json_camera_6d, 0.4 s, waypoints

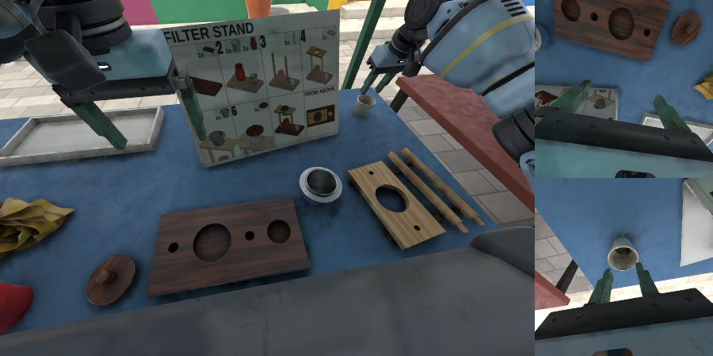R 324 -277 553, -4 34 94, -98 15 -9, 40. L -162 -65 270, 0 56 83, -99 13 -9, 110. Base. Camera 389, 0 -56 -83
{"right": {"position": [0.324, -0.277, 0.553], "rotation": [0.168, 0.931, -0.325, -0.985, 0.145, -0.094], "gripper": 0.040}, "left": {"position": [-0.162, -0.065, 0.270], "rotation": [0.163, 0.815, -0.556, -0.987, 0.134, -0.092], "gripper": 0.110}, "base": [0.000, 0.000, 0.000]}

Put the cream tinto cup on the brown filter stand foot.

{"right": {"position": [0.324, -0.277, 0.553], "rotation": [0.168, 0.930, -0.326, -0.985, 0.145, -0.094], "gripper": 0.079}, "left": {"position": [-0.162, -0.065, 0.270], "rotation": [0.163, 0.815, -0.556, -0.987, 0.134, -0.092], "gripper": 0.110}, "base": [0.000, 0.000, 0.000]}
